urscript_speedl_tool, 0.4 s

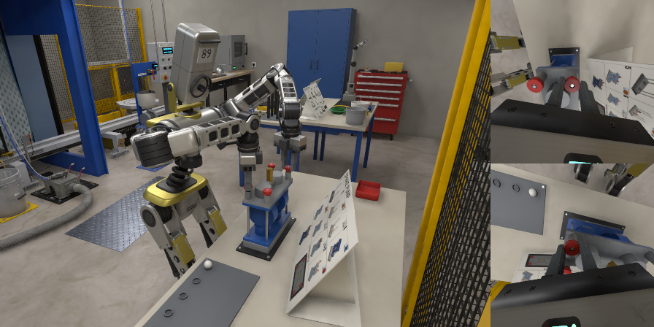R 5 449 895, 1 100 0, 1 0 100, 27. L 155 449 1043, 0 100 0, 74 0 -67, 28. Base. Camera 696, 0 39 92, 100 1 0

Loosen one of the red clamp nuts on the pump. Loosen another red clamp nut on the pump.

speedl(in_tool([0.003, 0.001, 0.000, -0.01, 0.01, 0.52]), a=5) # right
rq_move(168) # right
speedl(in_tool([0.000, 0.000, 0.000, 0.00, -0.01, 0.49]), a=5) # left
rq_move(156) # left
set_base([0.000, 0.000, 0.000])
